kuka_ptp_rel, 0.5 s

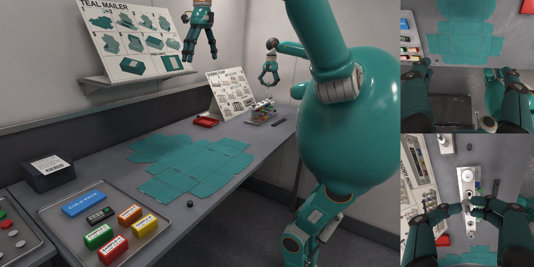R joints 73 75 -49 103 -86 102 45, 441 -316 185, 0 -2 -100, -100 0 0, 12, tips 0 -17 129, 12 13 131, -12 11 131. L joints -14 145 28 79 -39 95 -78, 395 378 397, 1 0 -100, 0 -100 0, 126, tips 0 75 145, 12 -74 147, -12 -74 147. Torso joints 487. Base. Camera -129 1036 461, 58 -72 -38, -78 -63 0

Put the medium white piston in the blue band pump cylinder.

R: PTP_REL {A1 -0.44, A2 -0.72, A3 -0.40, A4 1.52, A5 -0.48, A6 -0.70, A7 1.50}
R: GRIP(0.0)
R: SET_thumb({thumb_x 0.0, thumb_y -3.0, thumb_z 1.2})
R: SET_index({index_x 0.0, index_y 1.8, index_z 0.2})
R: SET_middle({middle_x 0.0, middle_y 1.9, middle_z 0.3})
L: PTP_REL {A1 -0.11, A2 -0.07, A3 -0.02, A4 0.02, A5 -0.03, A6 -0.04, A7 -0.06}
